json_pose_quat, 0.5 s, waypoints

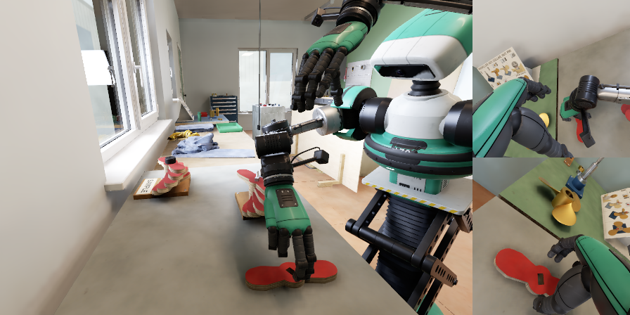R 607 23 49, -1 0 -100, 44 90 -1, 69, tips 15 4 125, 24 88 125, 6 89 126, -10 40 66, -21 39 59. L 524 -10 332, 0 0 -100, -100 0 0, 96, tips 15 12 123, 21 -106 124, 4 -106 125, -13 -107 122, -28 -104 102. Base. Camera 897 276 362, -52 -80 -29, -84 55 -2
{"right": {"position": [0.607, 0.023, 0.049], "rotation": [0.004, -0.226, -0.974, 0.002], "gripper": 0.069, "thumb": [0.015, 0.004, 0.125], "index": [0.024, 0.088, 0.125], "middle": [0.006, 0.089, 0.126], "ring": [-0.010, 0.040, 0.066], "little": [-0.021, 0.039, 0.059]}, "left": {"position": [0.524, -0.010, 0.332], "rotation": [0.000, 0.707, -0.707, 0.000], "gripper": 0.096, "thumb": [0.015, 0.012, 0.123], "index": [0.021, -0.106, 0.124], "middle": [0.004, -0.106, 0.125], "ring": [-0.013, -0.107, 0.122], "little": [-0.028, -0.104, 0.102]}, "base": [0.000, 0.000, 0.000]}

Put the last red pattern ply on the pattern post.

{"right": {"position": [0.608, 0.022, 0.032], "rotation": [0.003, -0.226, -0.974, 0.001], "gripper": 0.063, "thumb": [0.015, 0.008, 0.125], "index": [0.024, 0.083, 0.125], "middle": [0.006, 0.084, 0.126], "ring": [-0.010, 0.041, 0.065], "little": [-0.021, 0.039, 0.060]}, "base": [0.000, 0.000, 0.001]}
